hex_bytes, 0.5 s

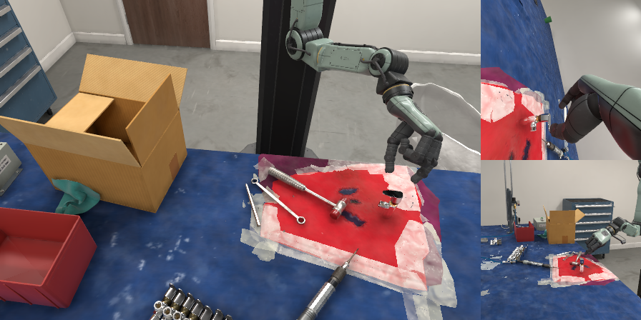R 376 548 484, -32 75 -57, 61 -30 -73, 24, tips 19 26 148, 20 86 150, 8 52 89, -13 49 80. Camera 681, 0 73 69, 100 0 0

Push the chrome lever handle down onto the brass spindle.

7FF81081DA1E99DAEFCBA800800800800800800800800800800800800
